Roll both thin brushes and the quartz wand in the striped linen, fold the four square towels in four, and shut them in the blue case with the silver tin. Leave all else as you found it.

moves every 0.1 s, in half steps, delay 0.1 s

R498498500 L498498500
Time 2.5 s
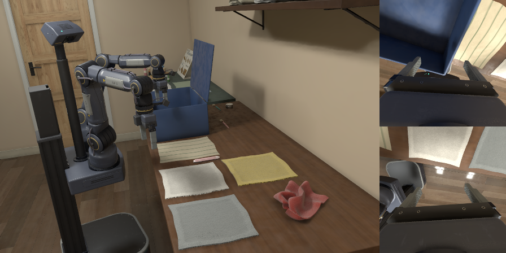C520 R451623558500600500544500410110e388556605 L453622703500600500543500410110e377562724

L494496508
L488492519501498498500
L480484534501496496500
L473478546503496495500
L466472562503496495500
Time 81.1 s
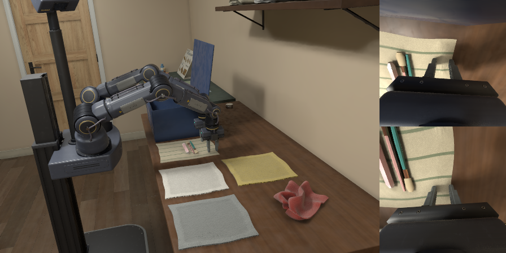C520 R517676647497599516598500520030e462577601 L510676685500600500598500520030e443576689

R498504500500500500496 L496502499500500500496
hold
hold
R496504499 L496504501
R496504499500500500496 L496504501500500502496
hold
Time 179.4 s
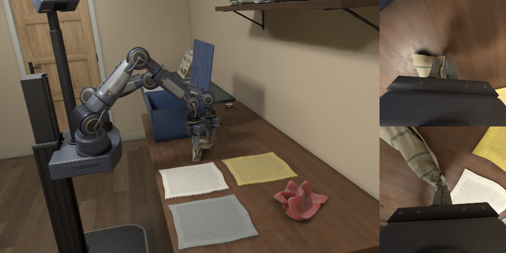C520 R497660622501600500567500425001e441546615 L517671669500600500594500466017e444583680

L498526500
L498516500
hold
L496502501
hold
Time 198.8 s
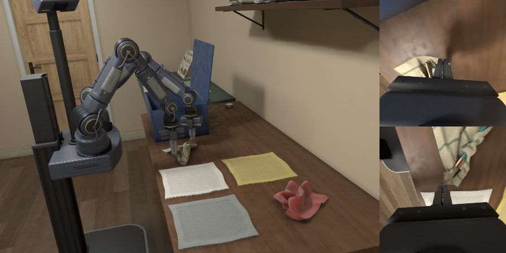C520 R470661616500600501598500520001e433535601 L493668671500600499598500479002e434558684

L518498520
L518500520
L519500520
L519498520
L518498522
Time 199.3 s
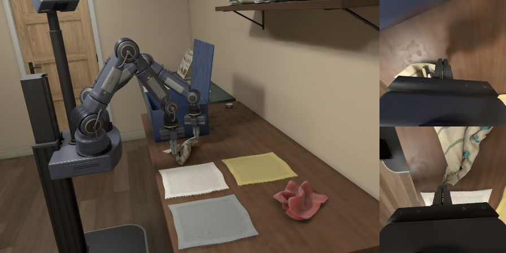C520 R470661617500600501598500520001e433535601 L498668676500600499598500479002e436561687

L519498524
L521498526501500498500
L521498526
L521498528
L519498526
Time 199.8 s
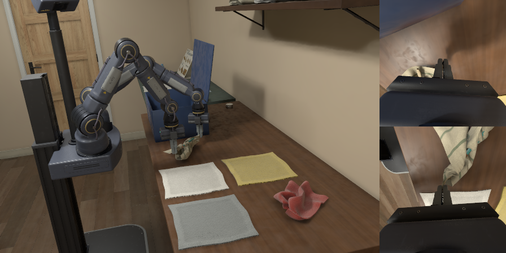C520 R470661617501600501598499520001e433535601 L503668680500600498598500479002e438565689

L516500523
L509500512
L506498507
L501498504
hold
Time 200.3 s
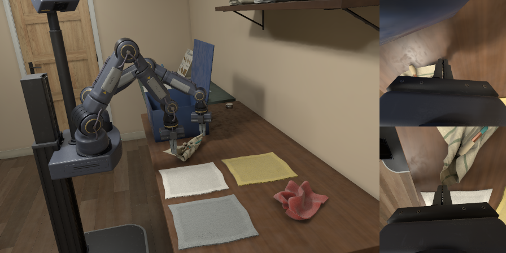C520 R470661616500600500598500520001e433535601 L507668684500600499598500479002e440568691

L498498500
hold
hold
R496502499
R491508498
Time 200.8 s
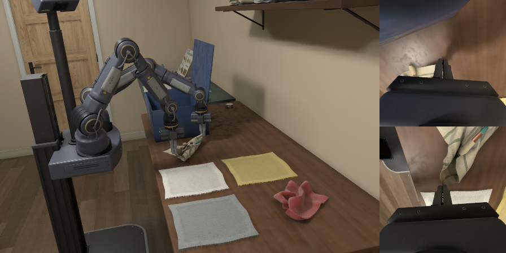C520 R470661616500600501598500520001e433535601 L507668684500600499598500479002e440568691

R487514497
R484518496
R482524494
R480528495500500498500
R478530495
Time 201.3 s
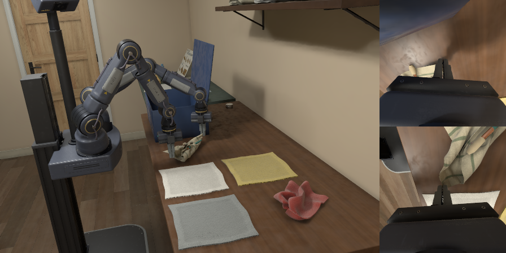C520 R466667615500600500598500520001e434537602 L507668684500600499598499479002e440568691

R478530495
R483524496
R483522496
R487516497
R491512498
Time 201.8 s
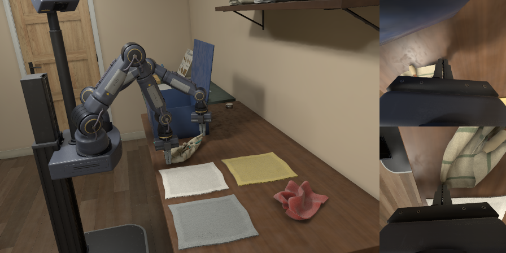C520 R462674614501600500598499520001e438540604 L507668684500600499598499479002e440568691

hold
hold
hold
R498498500498500500514
hold
hold
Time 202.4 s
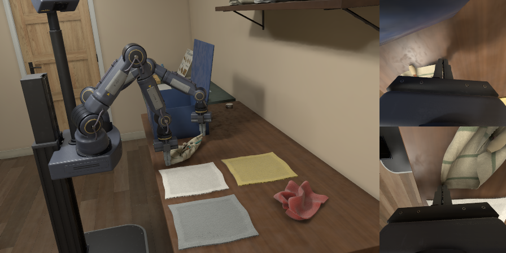C520 R461675614500600500598500520001e439541605 L507668684500600499598499479002e440568691

hold
hold
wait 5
R498488500
R498476500
R496460499502500500500
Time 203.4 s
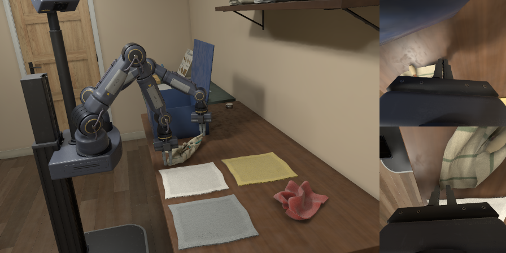C520 R461673614500600499598500520015e438541605 L507668684500600499598500479002e440568691

R496450499502500500505
R501442504500506500500
R507442511500514500504
R515460517500522500500
R518480520500526500500
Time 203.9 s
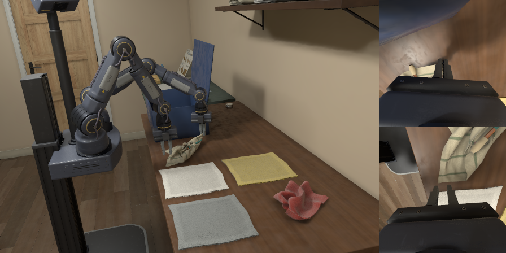C520 R462660616501600501599499514020e429533601 L507668684500600499598500479002e440568691

R518490522500528500500
R518492522500528500505e499506527
R518492522500528500500e499506529
R518492520500528500507e503506526
R518490522500528500500e502506522
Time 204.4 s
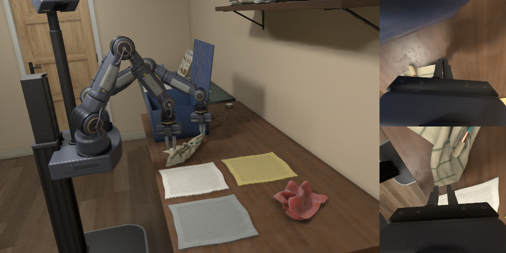C520 R468658621500600500599500488023e427533606 L507668684500600499598499479002e440568691

R518492520500528500500e502508522
R518492522500528500500e500508523
R520490522500528500505e502508524
R518490520500528500500e502508524
R518490520500528500500
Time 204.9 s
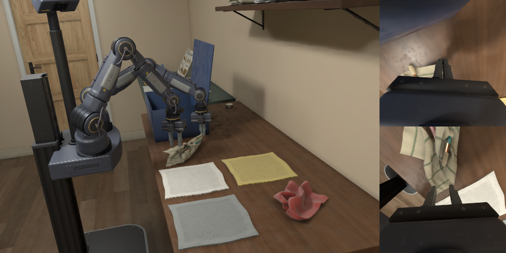C520 R473656627500600500593500463031e427534612 L507668684500600499598499479002e440568691

R515492517500524500500
R514494515500520500500
R509496512500514500500
R504496509500510498505
hold
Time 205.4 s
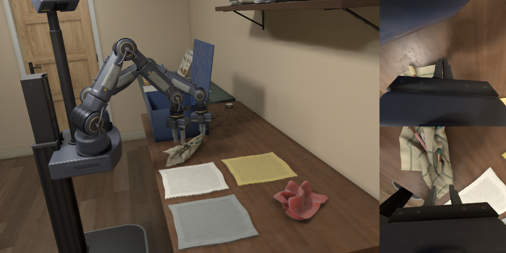C520 R477654631500600500585500447031e427536617 L507668684500600499598499479002e440568691

R500498500502502500500
hold
R500498500500500500500
R498498500500500500497
hold
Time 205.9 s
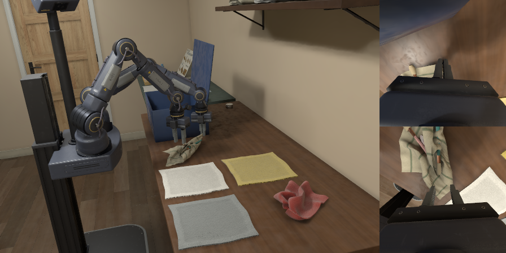C520 R477654631500600500584500445036e427536617 L507668684500600499598499479002e440568691

hold
hold
R499502502
R502506508500502500495
R505510513
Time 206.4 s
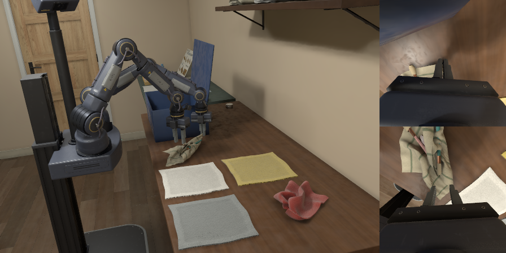C520 R477655632500600500584500445028e427536617 L507668684500600499598499479002e440568691

R506514517500504500495
R508518523498504499500
R511520526500506498496
R511524526500506500500
R510526522
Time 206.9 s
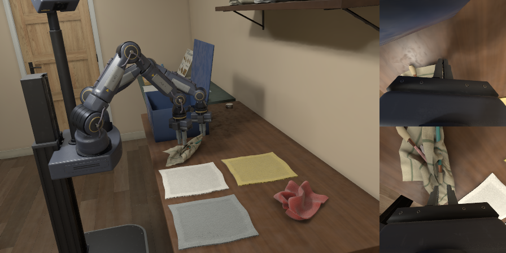C520 R480659637500600500581500442019e430540622 L507668684500600499598499479002e440568691

R506530515500502500500
R502534508
R499532502
R498526500
R498520500
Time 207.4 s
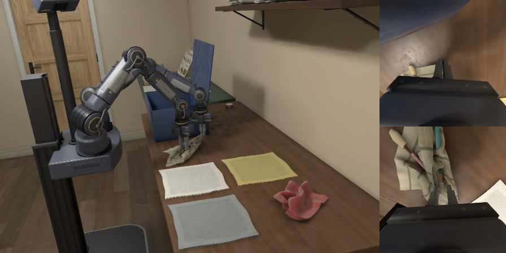C520 R481668640500600500580500440019e435547626 L507668684500600499598499479002e440568691

R498512500
R498506500500500500497
hold
hold
R500498498500500498509
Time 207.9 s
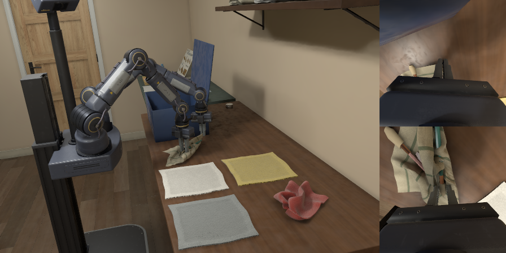C520 R481670640500600500580500440019e436549627 L507668684500600499598499479002e440568691

hold
R498498499500500500500
hold
hold
hold
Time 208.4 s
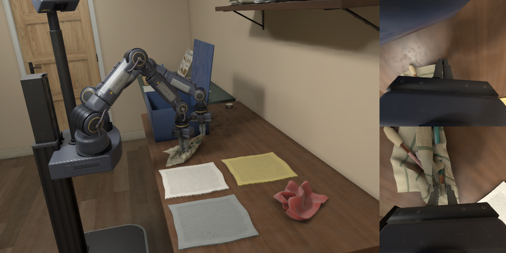C520 R481670640500600500580500440018e436548627 L507668684500600499598499479002e440568691

hold
R498498500500500500493
hold
hold
hold
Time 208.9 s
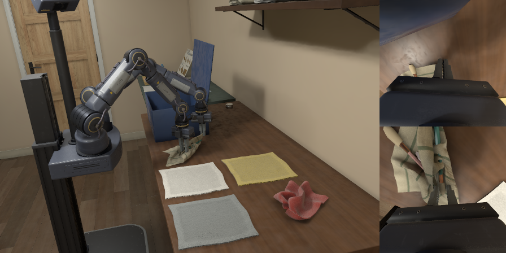C520 R481670640500600499580500440018e436548627 L507668684500600499598499479002e440568691

hold
hold
R500500498500500500496
hold
R498500499500500500497
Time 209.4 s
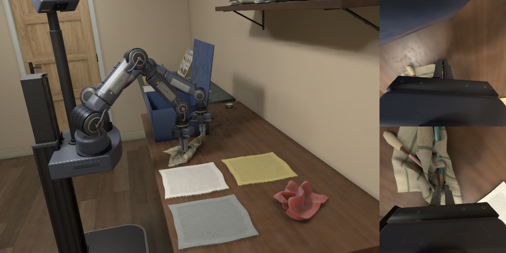C520 R482670640500600500580500440009e436548627 L507668684500600499598499479002e440568691

hold
R498498500500500500497
hold
hold
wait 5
R498500499
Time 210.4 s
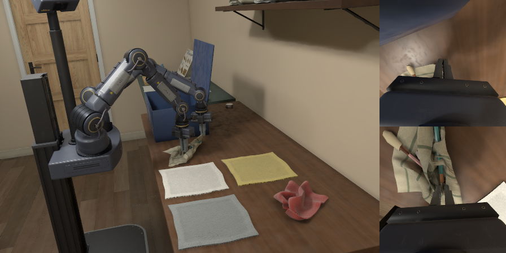C520 R481670640500600500580500440009e436549627 L507668684500600499598499479002e440568691

R497498497
R495498495
R494498493
R494498491
R492498492
R491498490
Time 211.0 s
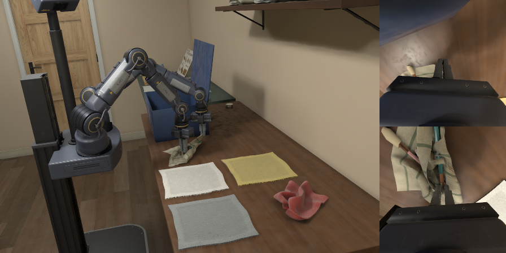C520 R481670639500600500580500441009e436548626 L507668684500600499598499479002e440568691

R491498490
R491498490
R491498490
R491498490
R491498488
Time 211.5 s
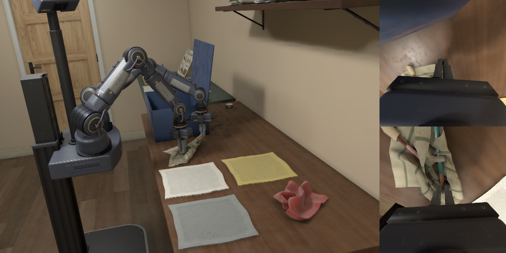C520 R479670637500600500580500441009e436547625 L507668684500600499598500479002e440568691

R491498488
R491496490
R491496490
R491498490
R491500490
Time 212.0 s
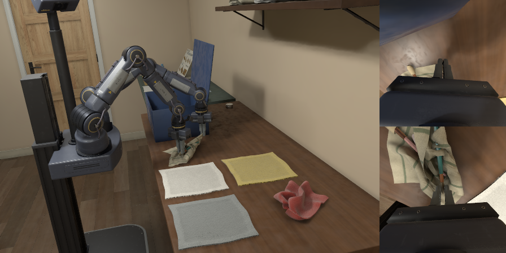C520 R477669634500600500580500441009e435545623 L507668684500600499598500479002e440568691

R491498490
R491498490
R491498490
R491498490
R491496490
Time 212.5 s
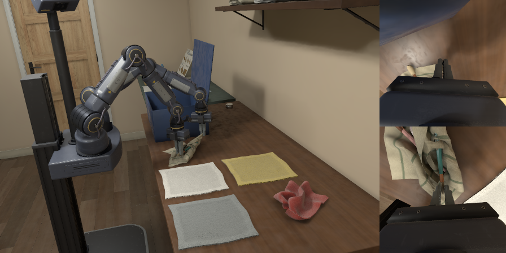C520 R475669632500600500580500440009e435544622 L507668684500600499598499479002e440568691

R491496490
R491498490
R491498490e497500503
R491498490500502500500
R491498490
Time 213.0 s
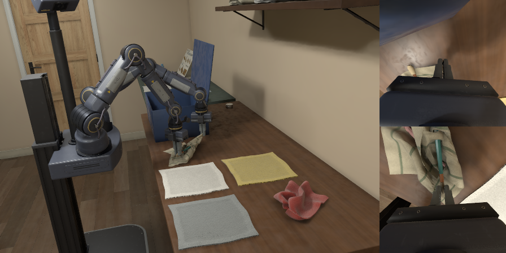C520 R473669629500600500580500441009e434543620 L507668684500600499598500479002e440568691

R491498490
R491498490
R491498490
R494498491
R494498493
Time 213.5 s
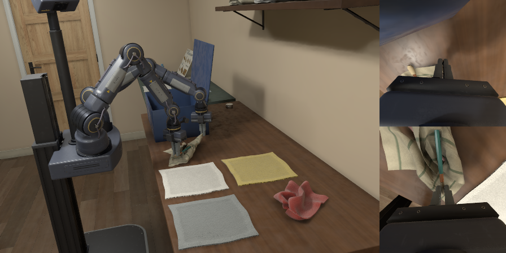C520 R472669627500600500580500440009e433542619 L507668684500600499598499479002e440568691

hold
hold
R498498499
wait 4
R495498497
R492498494
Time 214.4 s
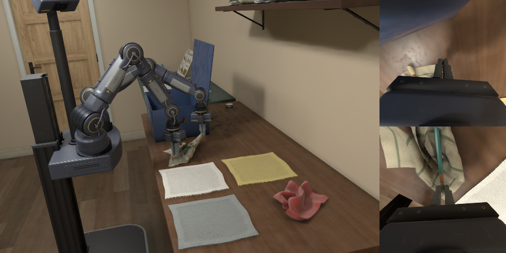C520 R471669626500600500580500440009e433541619 L507668684500600499598499479002e440568691

R491498490
R489498488
R485496483
R482496480
R482498478
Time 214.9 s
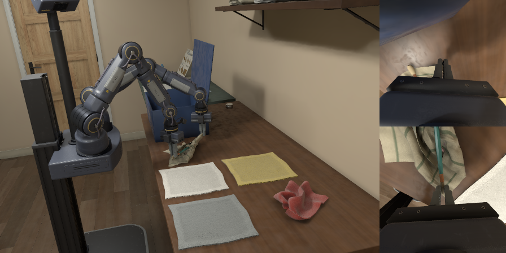C520 R468668623500600500580500440009e433540617 L507668684500600499598500479002e440568691

R482498478
R482496478
R482496480
R482496480
R482498478
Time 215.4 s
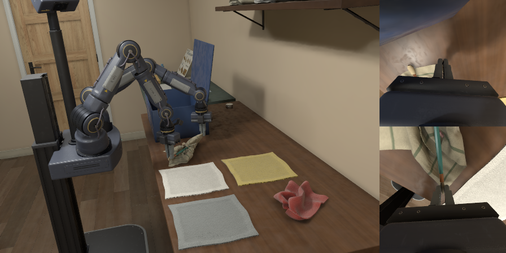C520 R464668618500600500580500440009e432538613 L507668684500600499598500479002e440568691

R484496477
R484492479
R488484485
R491478490
R497474495
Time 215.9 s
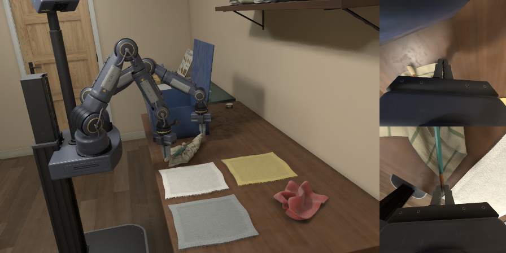C520 R461666613500600500580500440009e430535609 L507668684500600500598500479002e440568691

R497474497
R497476497
R497480497
R497486497
R498490499500498500500
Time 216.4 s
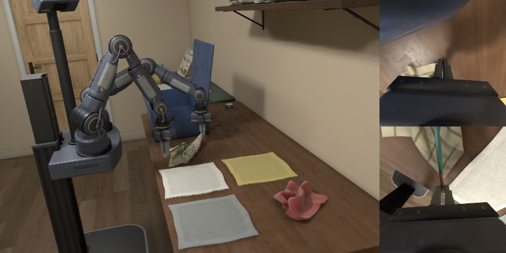C520 R461660612500600500580500440009e425532607 L507668684500600499598499479002e440568691

R498494499
hold
hold
hold
R500498498500504498500
R503498495500508498500
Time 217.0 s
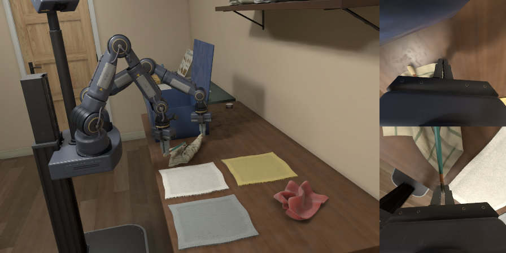C520 R461659611500600500580500440009e424531606 L507668684500600499598499479002e440568691

R504500493500510500500
R507500488500514500500
R511500485500518500500
R512500482500522500500
R514500480500524500500
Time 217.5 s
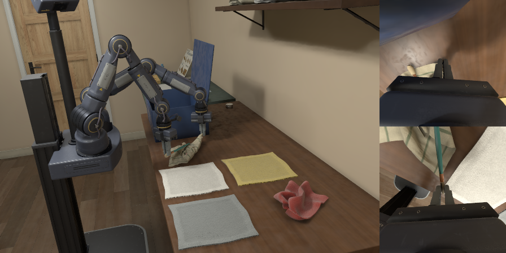C520 R463659608500600500572500431009e425531606 L507668684500600499598499479002e440568691

R512500481500524500500
R512500482500524500500
R512500482500524500500
R514500480500524498500e510508506
R514500480500522498500e510508508
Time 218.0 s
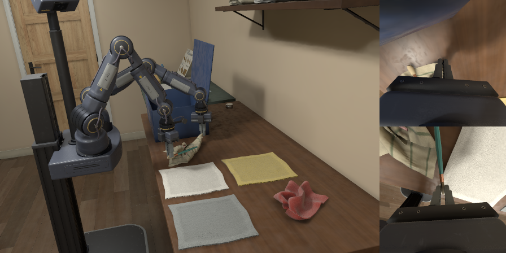C520 R467660603500600500555500416009e427532605 L507668684500600499598499479002e440568691

R512500482500522500500
R512500482500522500500
R512500482500524500500
R512500481500524500500
R512500481500524500500
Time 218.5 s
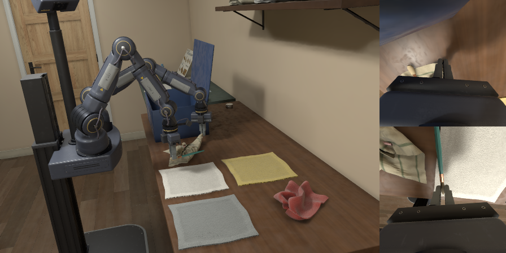C520 R470660598500600500536500407009e430534606 L507668684500600499598499479002e440568691

R514504482500522498500
R514524482500518498500
R512542482500514500500
R509550485
R506544490
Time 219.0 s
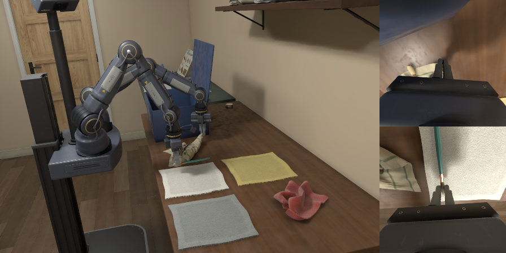C520 R474666594500600499520500402009e435538605 L507668684500600499598499479002e440568691

R502534493
R501522496
R500510500
hold
R498500500
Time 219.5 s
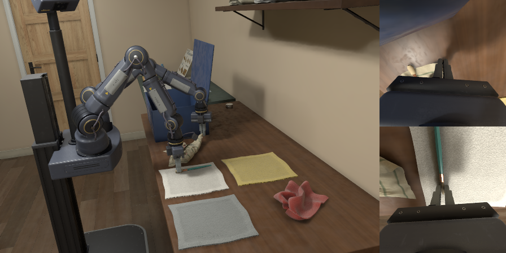C520 R475673592500600500520500402009e442544604 L507668684500600499598499479002e440568691

hold
R498500500500500500519
hold
hold
hold
hold
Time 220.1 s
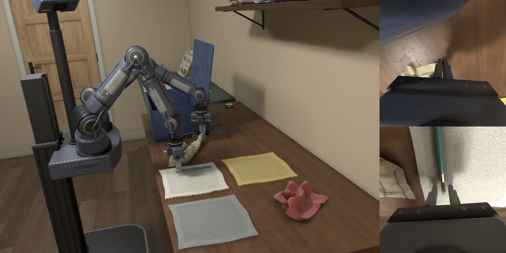C520 R475673592500600499520499402028e442544604 L507668684500600499598500479002e440568691

hold
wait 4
R499488502
R497474503
R497458503 L498498500
R497448505
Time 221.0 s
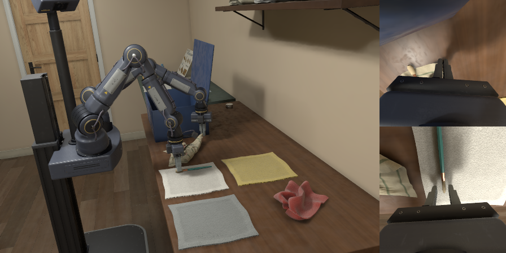C520 R475670592500600500520499402028e440542604 L507668684500600499598500479002e440568691

R499444521502492500500
R500448539502484500500e462476520
R500464556500478500500
R502482565498472500500
R503492567500470500500
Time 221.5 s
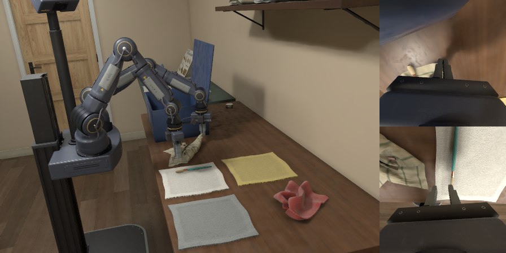C520 R475658602500600500532500405028e430535608 L507668684500600499598500479002e440568691

R503494569500470500500
R501492570500470500500
R503492567500470500500
R503492567500472500500
R502494565500472500500
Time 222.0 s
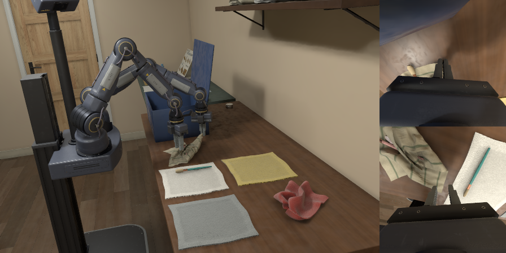C520 R477656620500600500557500418028e428536615 L507668684500600499598499479002e440568691

R503494559502474500500
R500494549502478500500
R499496535500486500500
R501496527500490500500
R501498512500494500500
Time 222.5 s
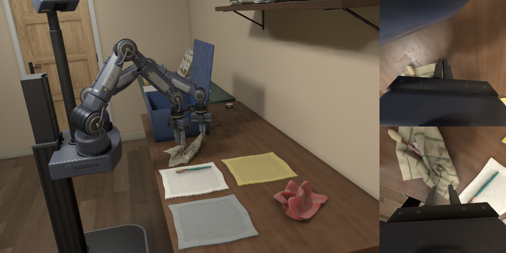C520 R477655633500600500571500430028e427537620 L507668684500600499598499479002e440568691

R499498504
hold
hold
R498500500500498500500
R498502500500496500503
R498504500500492500500e503506505
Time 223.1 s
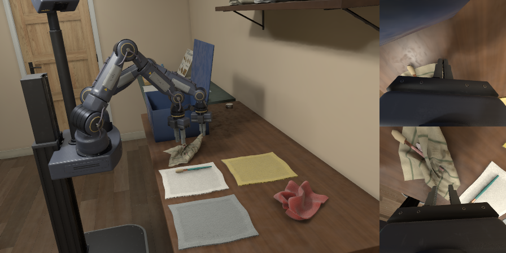C520 R478655634500600500574500432028e427538621 L507668684500600499598499479002e440568691

R498506500500490500497e503506505
R497506503500488500500
R497508503500486500500
R497510503502484500500
R497510503502484500493
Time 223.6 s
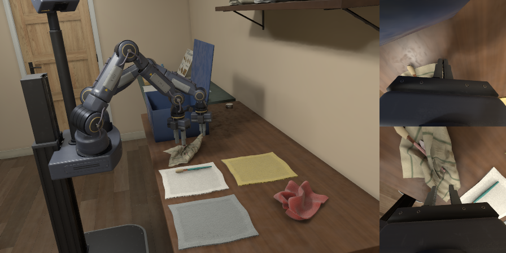C520 R477658635500600500580500440025e428539621 L507668684500600499598499479002e440568691

R497508503500484500497
R497508503500484500497
R497510503500484500500
R497510503500484500500
R497510505500484498500
